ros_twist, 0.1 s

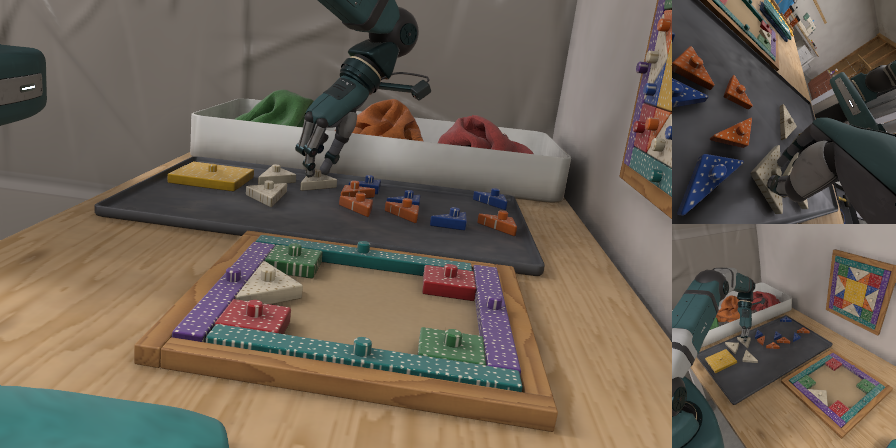R 477 343 823, -16 11 -98, -58 -81 1, 7, tips 14 31 124, 15 63 125, 6 44 74. Base. Camera 586 -661 1033, -7 96 -28, 99 10 9

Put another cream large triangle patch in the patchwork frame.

twist: {linear: {x: 0.003, y: 0.001, z: 0.010}, angular: {x: 0.00, y: 0.00, z: 0.00}}
gripper: {position: 0.002}
thumb: {thumb_x: -0.001, thumb_y: 0.010, thumb_z: 0.000}
index: {index_x: 0.000, index_y: 0.000, index_z: 0.000}
middle: {middle_x: 0.000, middle_y: 0.000, middle_z: 0.000}
cmd_vel: {linear: {x: 0.000, y: 0.000}, angular: {z: 0.00}}
